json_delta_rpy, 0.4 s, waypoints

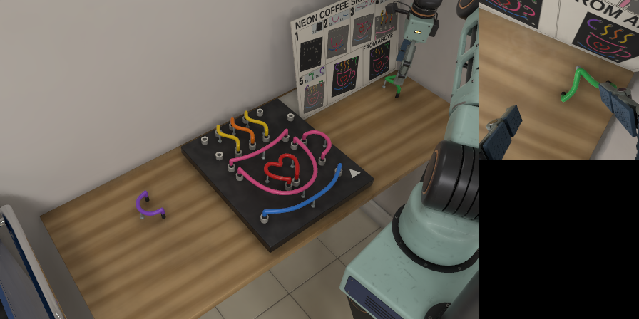R 416 -543 867, 5 5 -100, 50 -87 -2, 108. Base. Camera -51 547 1695, 48 -46 -75, -69 -72 0

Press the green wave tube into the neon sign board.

{"arm": {"position": {"x": 7.8, "y": -44.7, "z": -32.2}, "rotation": {"roll": -1.0, "pitch": -0.4, "yaw": -0.5}, "grip": 0.80}, "base": {"forward": 0.1, "left": 0.0, "turn_left": 0.0}}
